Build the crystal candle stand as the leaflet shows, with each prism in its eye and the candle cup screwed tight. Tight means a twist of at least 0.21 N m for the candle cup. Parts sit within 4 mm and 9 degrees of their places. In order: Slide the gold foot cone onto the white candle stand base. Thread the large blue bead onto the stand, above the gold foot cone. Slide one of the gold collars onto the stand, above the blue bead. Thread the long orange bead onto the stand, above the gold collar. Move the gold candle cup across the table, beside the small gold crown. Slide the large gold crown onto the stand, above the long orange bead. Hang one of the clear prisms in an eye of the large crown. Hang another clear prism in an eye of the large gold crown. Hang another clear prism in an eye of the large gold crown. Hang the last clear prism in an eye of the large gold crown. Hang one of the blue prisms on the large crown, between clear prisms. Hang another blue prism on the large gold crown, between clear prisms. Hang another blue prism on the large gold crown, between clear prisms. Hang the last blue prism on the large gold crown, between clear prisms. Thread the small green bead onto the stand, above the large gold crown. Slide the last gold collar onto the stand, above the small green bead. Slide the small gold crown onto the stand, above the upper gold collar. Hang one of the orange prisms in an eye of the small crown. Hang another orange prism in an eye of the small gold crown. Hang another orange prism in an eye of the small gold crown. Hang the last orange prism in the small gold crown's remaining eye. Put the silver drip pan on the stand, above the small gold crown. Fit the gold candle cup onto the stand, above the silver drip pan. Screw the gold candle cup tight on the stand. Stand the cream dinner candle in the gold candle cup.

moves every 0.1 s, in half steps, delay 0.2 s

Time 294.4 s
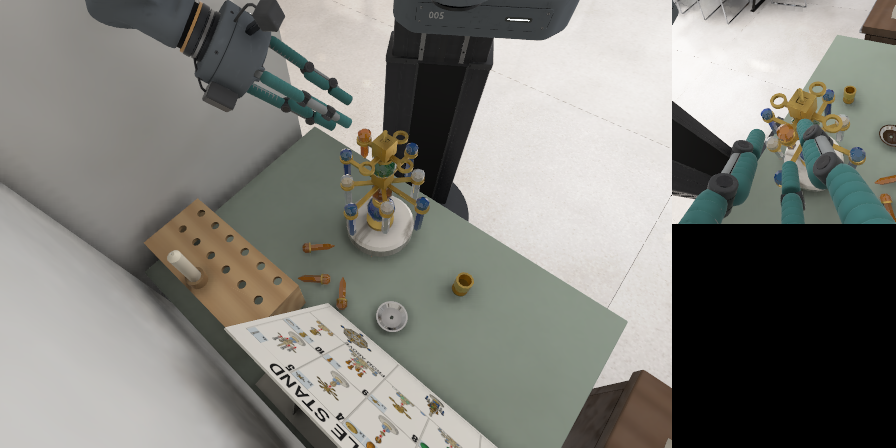C559 R493600358575566498529465411037e483516373

hold
hold
R498502497498496501500
R494502494495492503500
R488504488490488503500
R484508484485484506505
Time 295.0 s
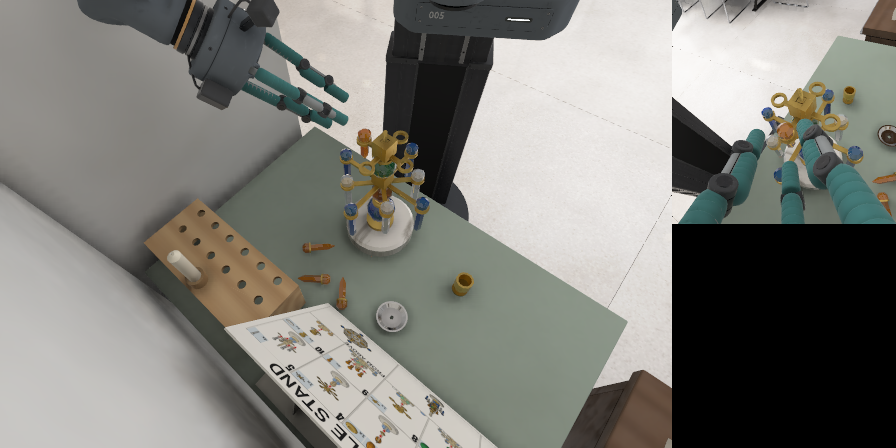C559 R492600358575566499531463412037e482516373

R480510482482478508500
R477512481478474510500
R477512481477474509500
R477510481477474509500
R474510480478476510500
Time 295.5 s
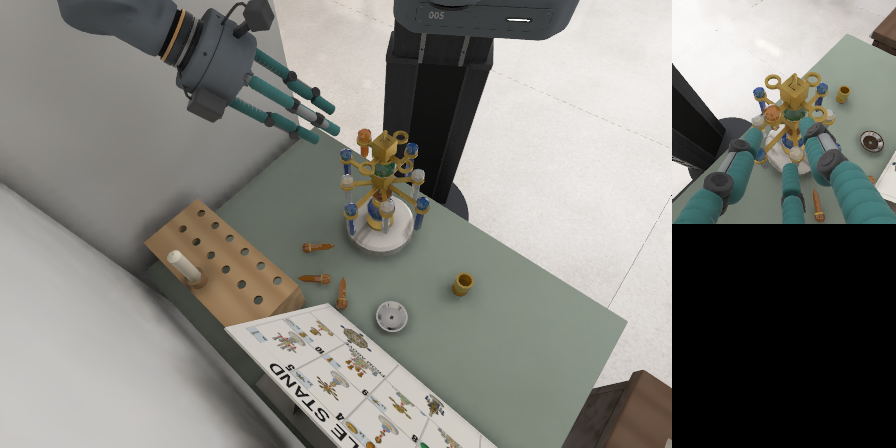C559 R487602353570571502551452428042e481517369

R476512479478476510500
R477516481478474510500
R476518479478474510500
R478522478478476510500
R479528480478474510500
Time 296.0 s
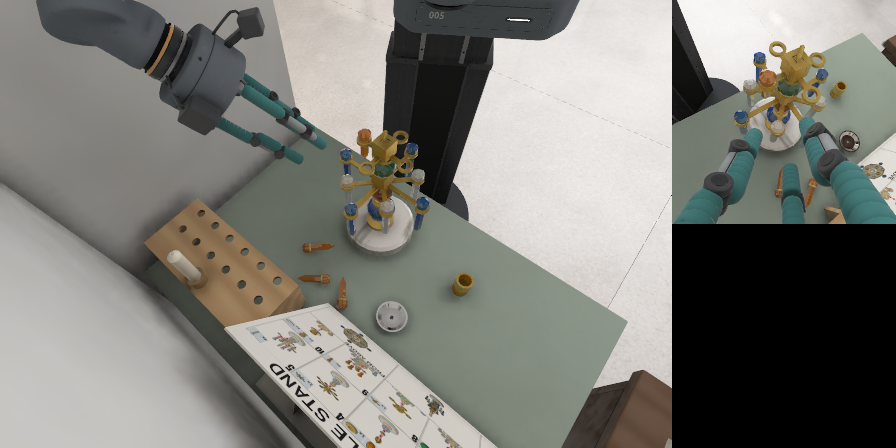C559 R481606348563578503570446454042e481519366

R478536483478474510500
R479546484478476510500
R481564488478476510500
R484582489480476509500e491544489
R485594490480478509500e492554491
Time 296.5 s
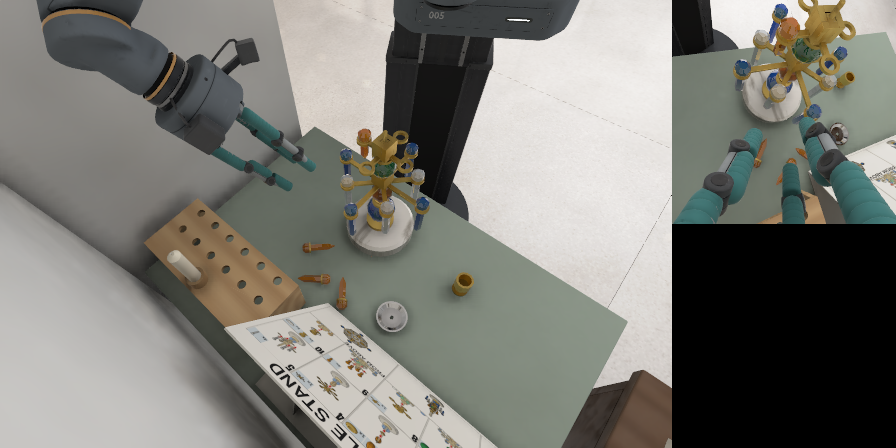C559 R475618343555584501582446483042e479524363

R487596489482480508500
R489594493484484509500
R490590494488488507500
R492580495491494505500
R497574495496498505500
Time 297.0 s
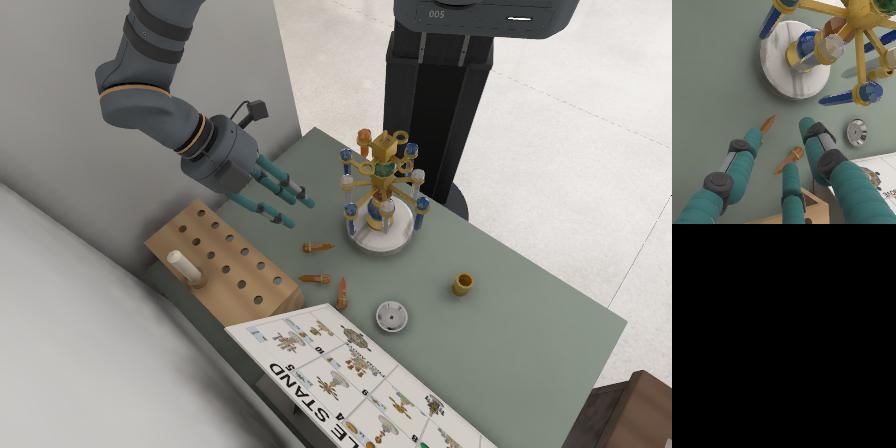C559 R472643341550586498586450506042e475540361

R501568495
R501562495499500503500
R501546497
R499530498
R500514500
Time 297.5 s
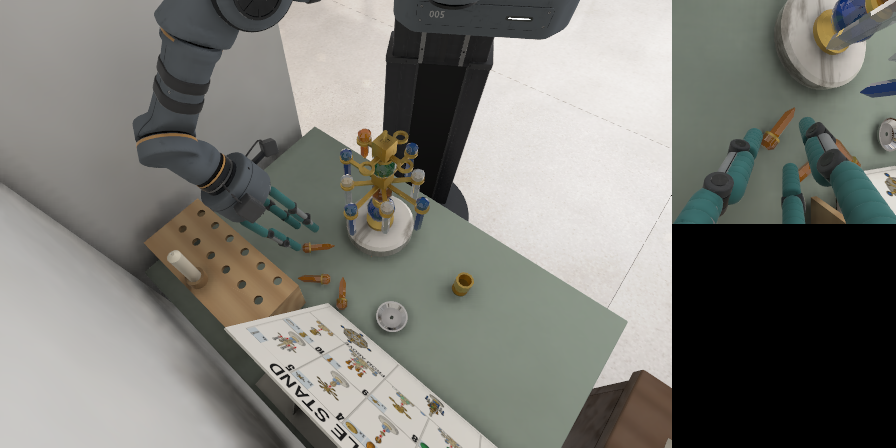C559 R472660339549587497587451508042e472553359

hold
hold
hold
R502508499
R503516498502500499500
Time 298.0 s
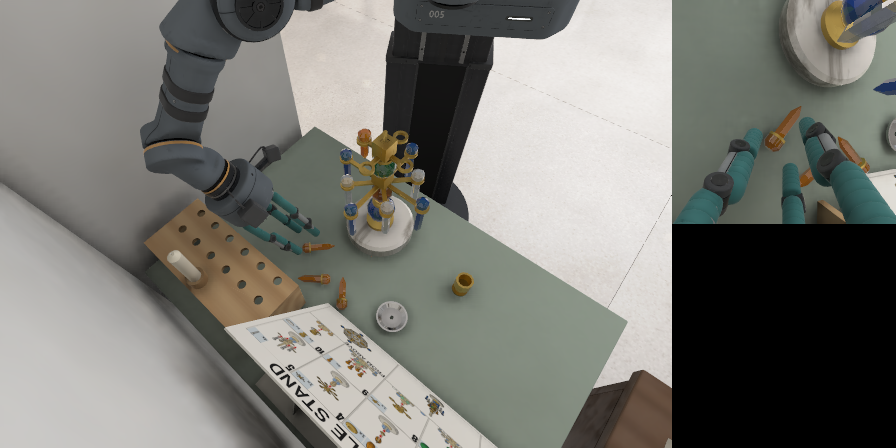C559 R472662339549587497587452508042e472554359

R505522497
R505526497501498497500
R508524498501498497500
R508520498
R506514499
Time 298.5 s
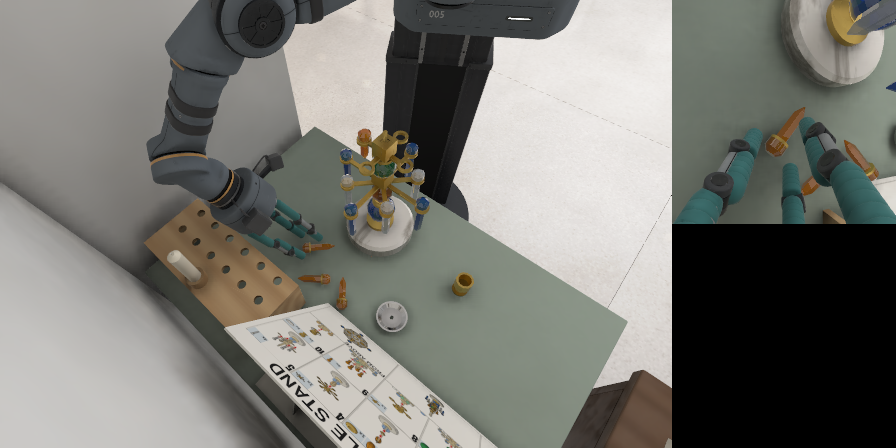C559 R474667339550586498586450508042e472560358

R506510499
R504506500
R500504500500500500489
R500502500
R502502499
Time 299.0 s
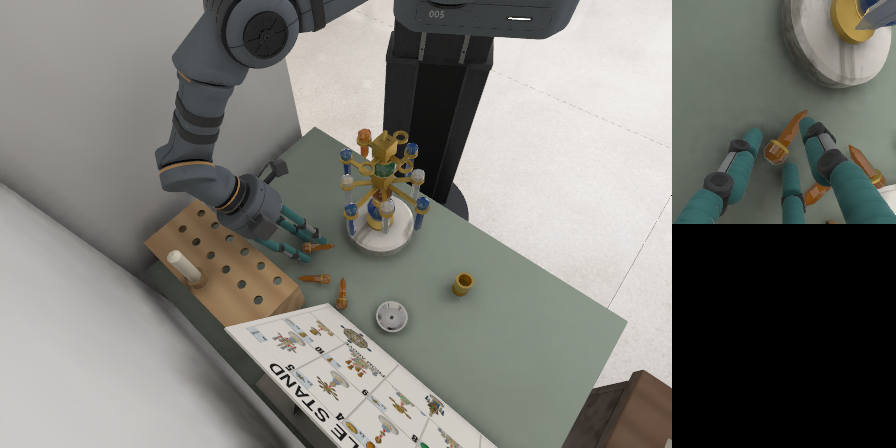C559 R475670339550586498586450508042e472562358

R503504498
R503504501
hold
hold
hold
R500502500500500500493
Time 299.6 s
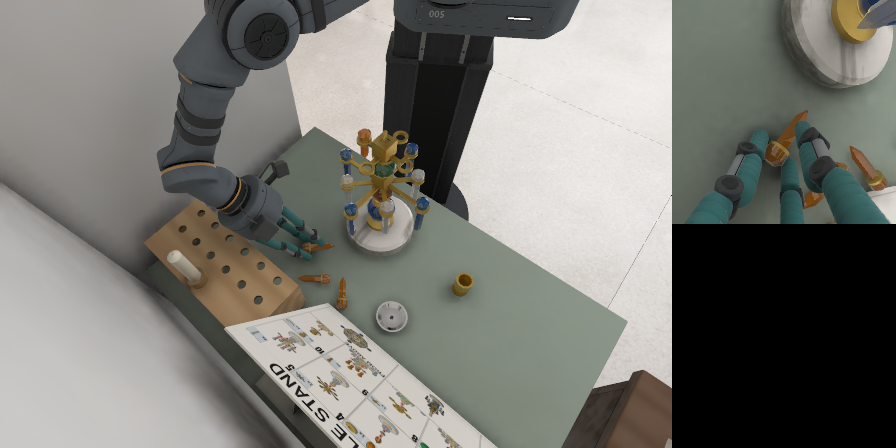C559 R475671339550587498586450508031e472562357

hold
hold
hold
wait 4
R500490500
R500478500
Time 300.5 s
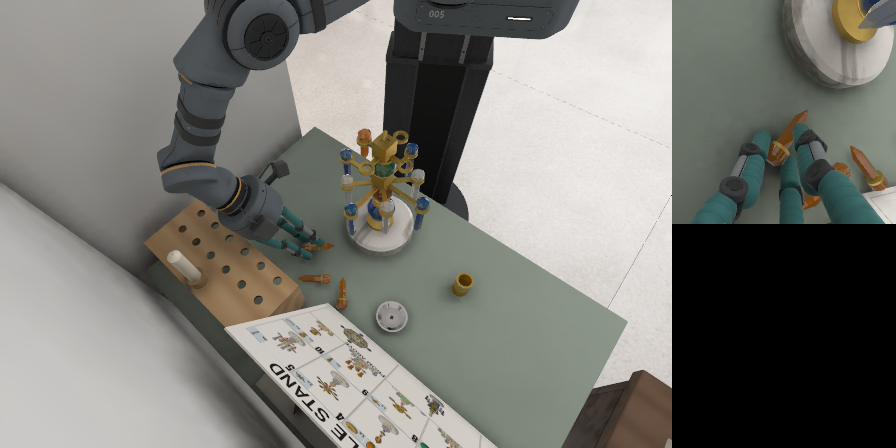C559 R475671339550586498586450508026e472562357

R498466501
R499460503
R500464500
R500474500
R500486500
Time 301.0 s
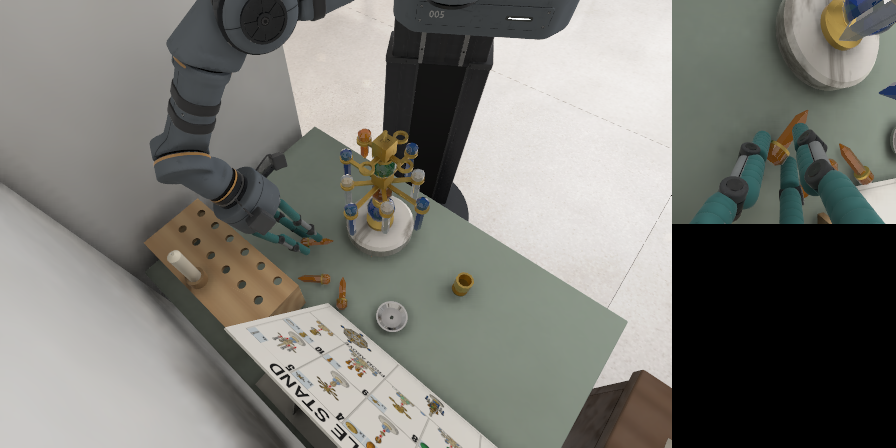C559 R475663339550587498587451508026e473554358

hold
hold
hold
R498490501501500502500e507494500
R498474504e514478504
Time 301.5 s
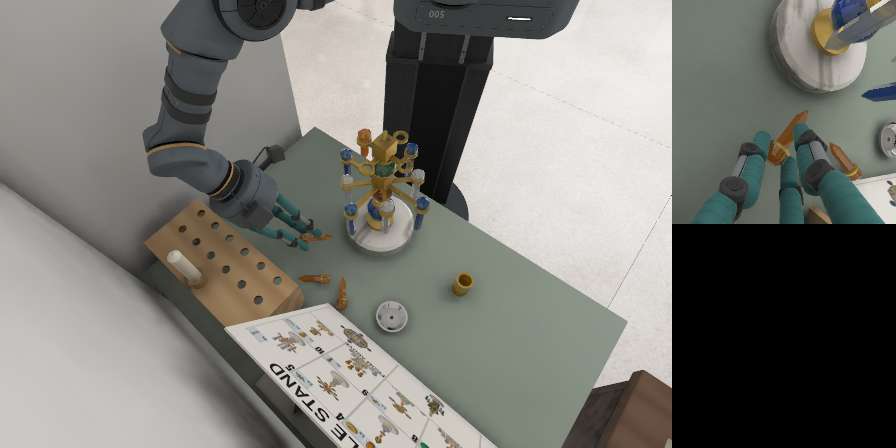C559 R475661339550587498586450508026e473553358

R496450505501502506500
R491430505501502509500
R493416509501500509500
R493404509500500512500
R495400508503500512500
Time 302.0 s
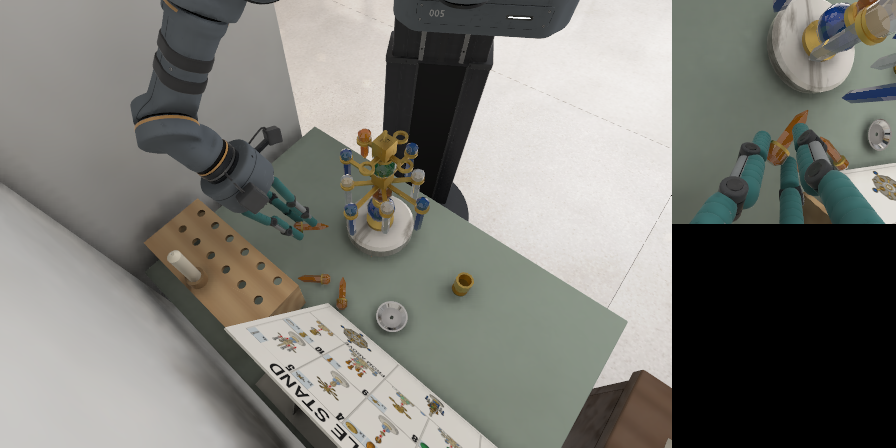C559 R473646340544590498589456507026e479539360

R498398508503502512500
R504400511502502515500
R514404515502502520500
R528408520503502524500
R539410526503502528500e623418532
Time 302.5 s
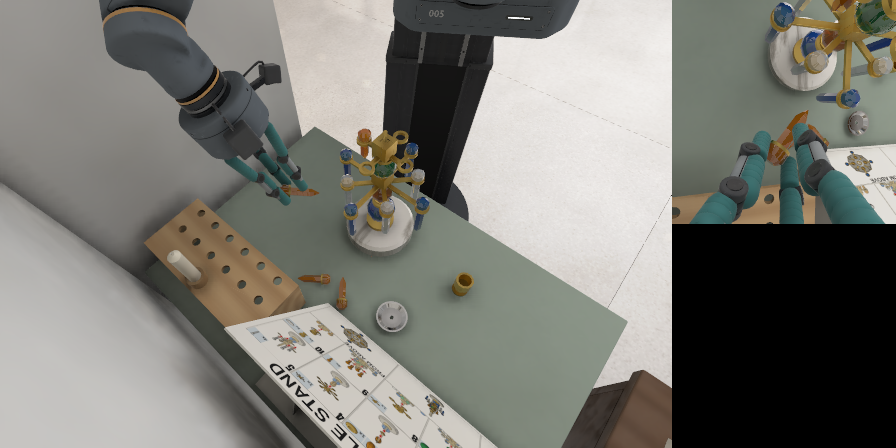C559 R473620343529596497595471505026e495514365

R544416527503504533500
R547420528504504535500
R548426527504504535500
R548432527504504535500
R551444523502504536500
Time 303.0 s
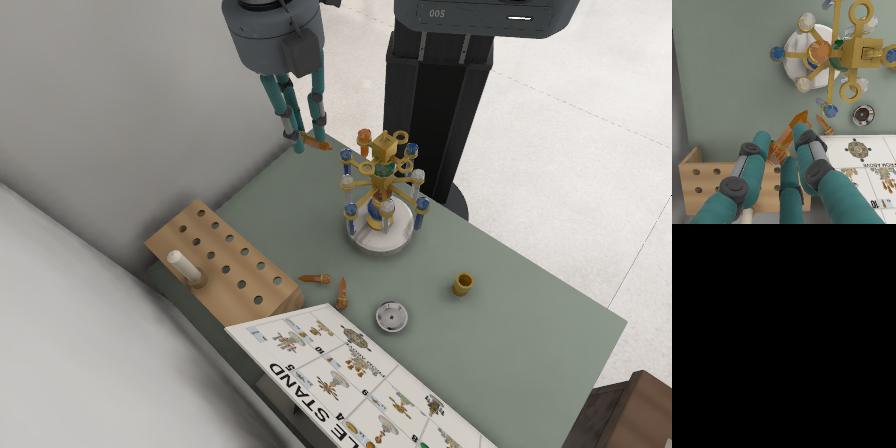C559 R485597350498600498600502502026e531494375

R553458520502504536500
R554474517504504535500
R553484515505504536500
R554492512505504536500
R554498510502504536500
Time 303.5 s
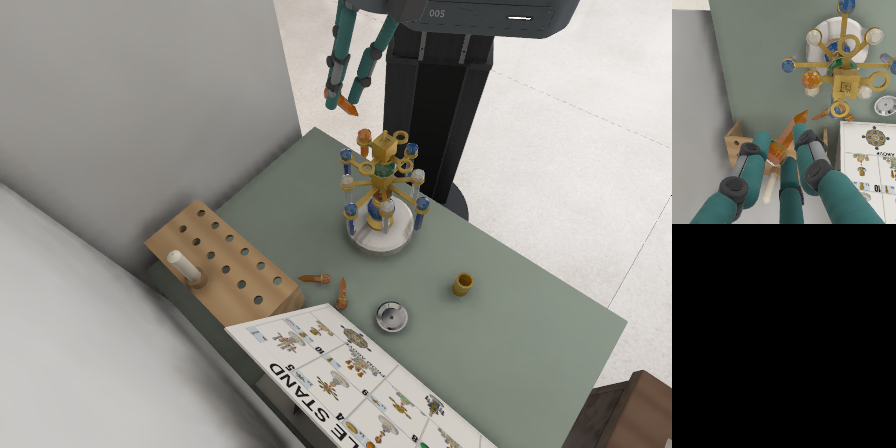C559 R499587356465594500594535498026e562487389

R555504507502504536500
R557506506502504536500
R557506506502504536500
R554506505501504537500
R546516503501504534500
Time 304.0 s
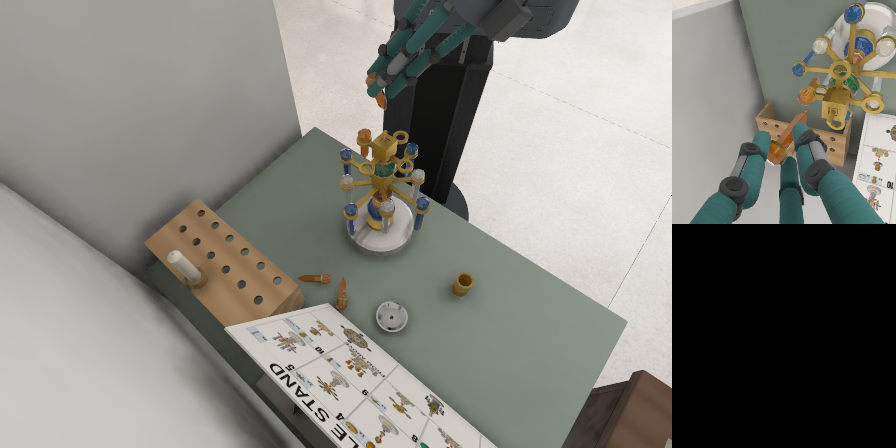C559 R514588358437577504577564496026e576488393

R535528500501504530500
R521538497501502521500
R509542495500500512500
R502538496500500507500
R499528498500502504500
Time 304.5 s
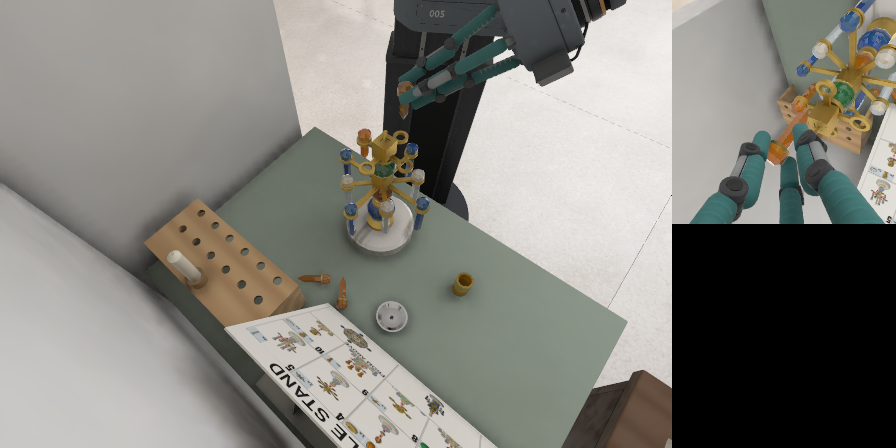C559 R522595358420560506560580495026e583498379

R502516499
hold
hold
hold
hold
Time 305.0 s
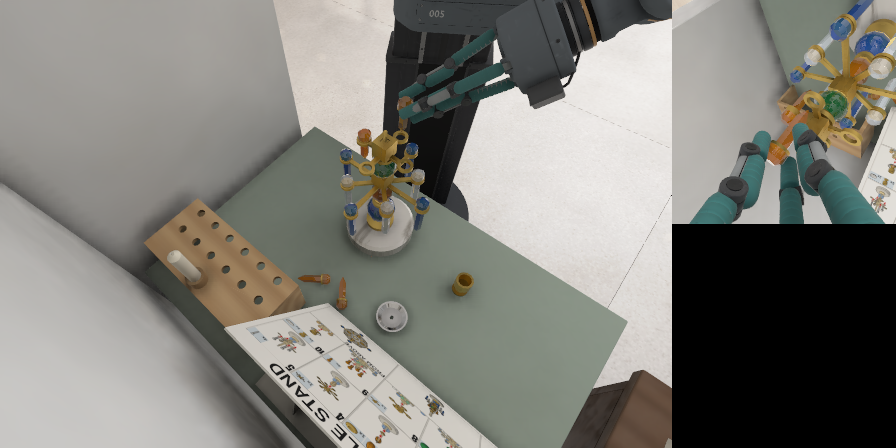C559 R522599358419558506558582495026e584502374

R499506498
R498512501
R498514501
R501516502
R500516500
